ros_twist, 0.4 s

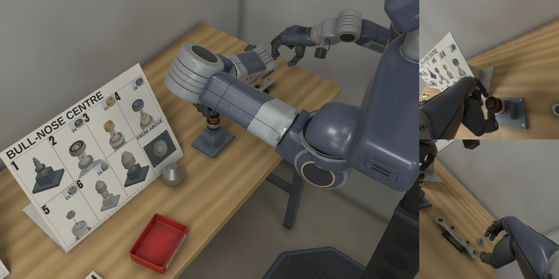R 428 -239 152, 28 -2 -96, 95 17 27, 33, tips 15 23 125, 24 71 126, 6 70 125, -10 40 66, -21 40 59. L 472 52 117, 0 0 -100, -86 -50 0, 17, tips 17 -24 106, 17 -71 107, 6 -42 69, -10 -41 61, -22 -40 54. Base. Camera -100 815 1077, 41 -53 -75, -79 -61 0

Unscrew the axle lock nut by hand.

right_twist: {linear: {x: 0.000, y: 0.001, z: 0.000}, angular: {x: 0.00, y: 0.00, z: 0.00}}
right_gripper: {position: 0.033}
right_thumb: {thumb_x: 0.000, thumb_y: 0.000, thumb_z: 0.000}
right_index: {index_x: 0.000, index_y: 0.000, index_z: 0.000}
right_middle: {middle_x: 0.000, middle_y: 0.000, middle_z: 0.000}
right_ring: {ring_x: 0.000, ring_y: 0.000, ring_z: 0.000}
right_little: {little_x: 0.000, little_y: 0.000, little_z: 0.000}
left_twist: {linear: {x: 0.005, y: 0.002, z: 0.002}, angular: {x: 0.00, y: 0.01, z: -1.65}}
left_gripper: {position: 0.016}
left_thumb: {thumb_x: 0.000, thumb_y: 0.000, thumb_z: 0.000}
left_index: {index_x: 0.001, index_y: 0.003, index_z: -0.001}
left_middle: {middle_x: 0.000, middle_y: -0.002, middle_z: 0.011}
left_ring: {ring_x: 0.000, ring_y: 0.000, ring_z: 0.003}
left_little: {little_x: 0.000, little_y: 0.002, little_z: 0.006}
cmd_vel: {linear: {x: 0.000, y: 0.000}, angular: {z: 0.000}}
